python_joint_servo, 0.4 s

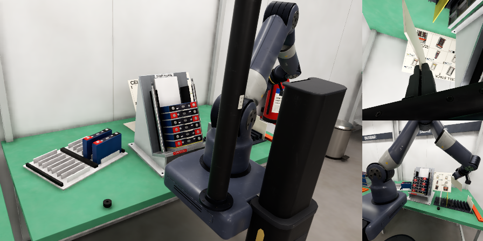R joints 73 47 76 60 65 38, 383 -464 310, 78 12 -61, -43 82 -38, 2. Torso joints 589. Base. Camera -484 636 704, 71 -58 -40, -60 -80 8
arm.servo_j([1.277, 0.822, 1.320, 1.041, 1.133, 0.659])
arm.gripper.move(0.002)
torso.move(0.589)
base.move(0.000, 0.000, 0.000)

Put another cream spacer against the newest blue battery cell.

arm.servo_j([1.314, 0.669, 1.567, 1.120, 1.256, 0.267])
arm.gripper.move(0.000)
